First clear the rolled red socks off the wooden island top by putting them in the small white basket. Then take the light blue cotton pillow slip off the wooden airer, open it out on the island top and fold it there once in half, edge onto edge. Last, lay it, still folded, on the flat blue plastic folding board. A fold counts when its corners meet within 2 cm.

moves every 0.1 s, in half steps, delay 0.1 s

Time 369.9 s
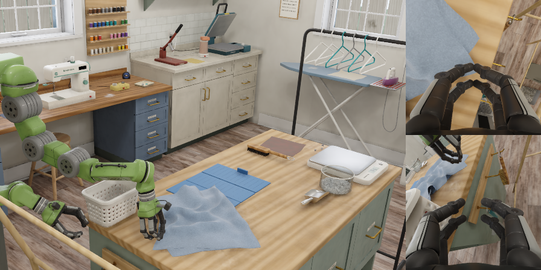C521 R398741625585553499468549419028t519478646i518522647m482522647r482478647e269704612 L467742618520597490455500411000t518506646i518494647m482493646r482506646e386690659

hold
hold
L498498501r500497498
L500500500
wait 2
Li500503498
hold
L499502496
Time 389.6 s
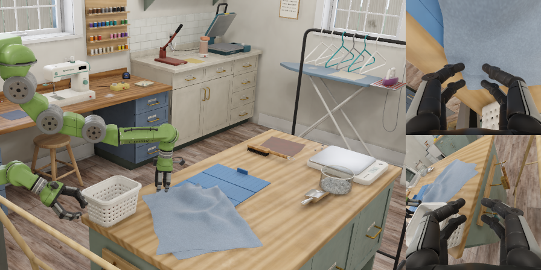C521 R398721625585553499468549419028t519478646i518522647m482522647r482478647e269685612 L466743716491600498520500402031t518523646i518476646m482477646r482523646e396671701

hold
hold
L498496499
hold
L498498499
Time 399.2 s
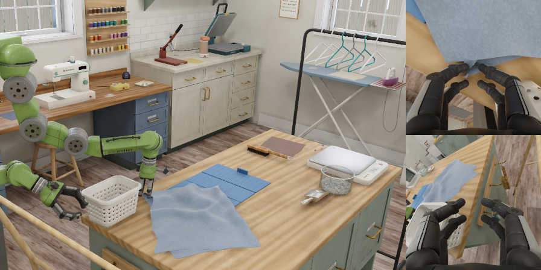C521 R398721625585553499468549419028t519478646i518522647m482522647r482478647e269685612 L448750713490599501496500400009t518513645i518488644m482488644r482512644e379685697

hold
hold
hold
hold
hold
L498488499
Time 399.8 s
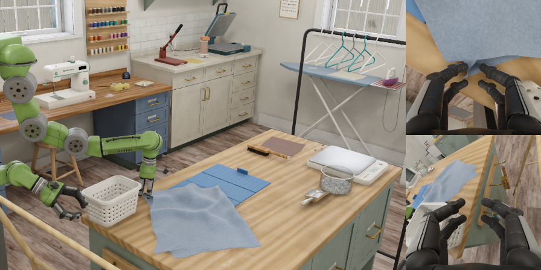C521 R398721625585553499468549419028t519478646i518522647m482522647r482478647e269685612 L448750713490599501496500400020t518518647i518482646m482482646r482518646e379685697

L498480499
L498470501
L500466500
L508464498
L513466496
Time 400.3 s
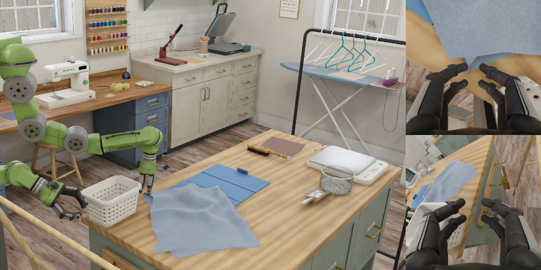C521 R398721625585553499468549419028t519478646i518522647m482522647r482478647e269685612 L449743713490599501496500400020t518518647i518482646m482482646r482518646e379682697

L514470498
L510478499
L504488499
hold
hold
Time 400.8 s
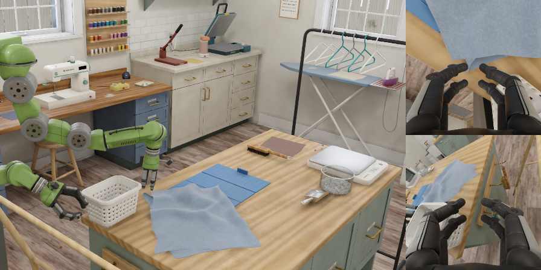C521 R398721625585553499468549419028t519478646i518522647m482522647r482478647e269685612 L451739712490599501496500400020t518518647i518482646m482482646r482518646e382679697

hold
L499498502500504500500t500505500i500494500m500494500r500506500
L502498508500510500500t500511500i500489500m500489500r500511500
L505498517501518498500t500516500i500484500m500484500r500516500
L507498525503528497500t500518500i500482500m500482500r500518500
L508498529503534497500t500518500i500481500m500481500r500519500
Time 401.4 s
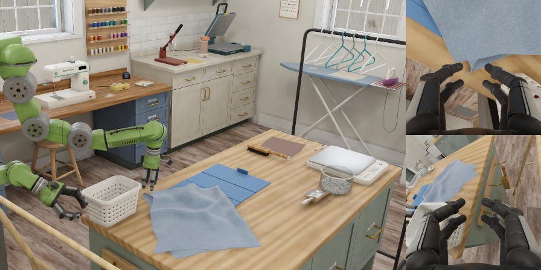C521 R398721625585553499468549419028t519478646i518522647m482522647r482478647e269685612 L453739715491600503483501401050t518534647i518468647m482468647r482532647e383679698

L509498531503536497500
L509498531505538496500
L509498531505538496500
L509498531505538496500
L512498532503538497500
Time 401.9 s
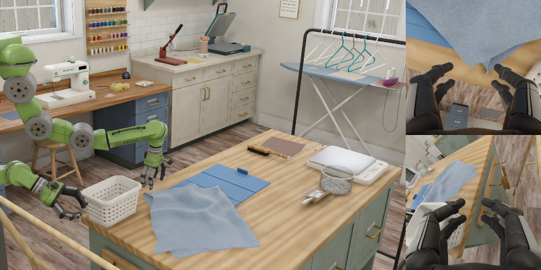C521 R398721625585553499468549419028t519478646i518522647m482522647r482478647e269685612 L456739724495600508451505413075t518546647i518455647m482454647r482545647e384680700

L510498533503538497500
L510498533505538496500
L510500528505538496500
L511500524503540497500
L511502516501540498500
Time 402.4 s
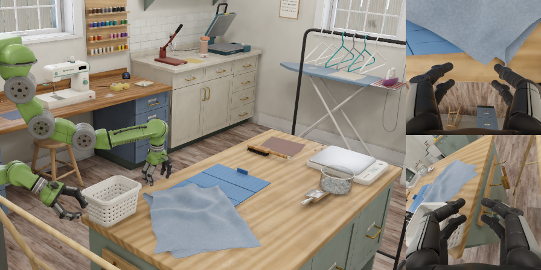C521 R398721625585553499468549419028t519478646i518522647m482522647r482478647e269685612 L460739732501599512425509435075t518546647i518455647m482454647r482546647e385681703

L510506507501538498500
L511508501501538498500
L512508497500538500500
L512506497500536500500
L509508495500532500500
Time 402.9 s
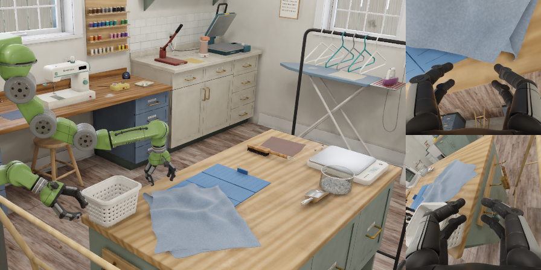C521 R398721625585553499468549419028t519478646i518522647m482522647r482478647e269685612 L464742732505599511407509464075t518546647i518455647m482454647r482546647e386681703

L507506496499524498500
L503502497499514498500
L500498500499506498500
hold
hold
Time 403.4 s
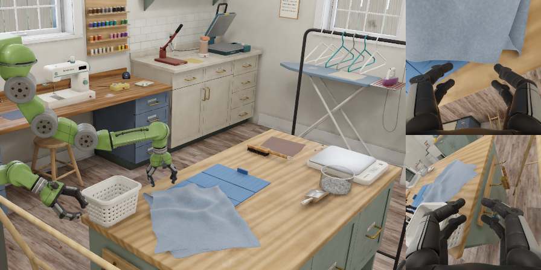C521 R398721625585553499468549419028t519478646i518522647m482522647r482478647e269685612 L465743732507599510404509475075t518546647i518455647m482454647r482546647e387682703

L498504499
L498510499
L498518499
L496524501
L496524501
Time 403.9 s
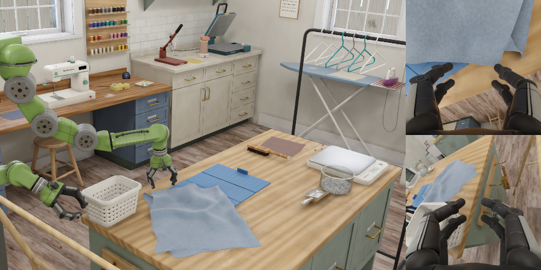C521 R398721625585553499468549419028t519478646i518522647m482522647r482478647e269685612 L465747732507599510404509475075t518546647i518455647m482454647r482546647e387682703

L496518499
L498510499
L498506499
hold
hold
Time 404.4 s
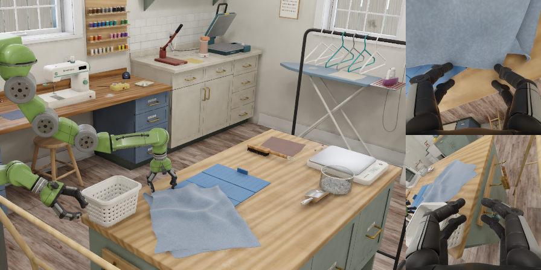C521 R398721625585553499468549419028t519478646i518522647m482522647r482478647e269685612 L465750732507599510404509475075t518546647i518455647m482454647r482546647e387683703

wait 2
L492498500t501501499
L485498498
L480498497
L476498497
L474498497
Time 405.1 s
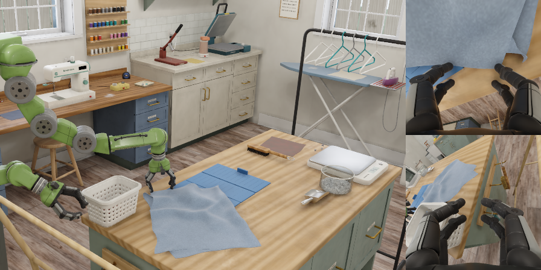C521 R398721625585553499468549419028t519478646i518522647m482522647r482478647e269685612 L463750731507599510404510475076t519546646i518454647m482454647r482546647e383685703

L474498497t500500501
L476498497
L476498497
L478500496
L482498497
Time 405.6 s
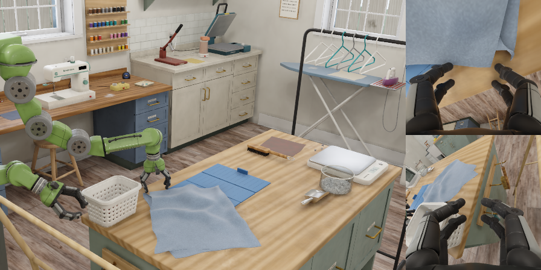C521 R398721625585553499468549419028t519478646i518522647m482522647r482478647e269685612 L457750730507599510404510475076t519546647i518454647m482454647r482546647e378689701

hold
hold
Lt499500500
hold
hold
L496490501
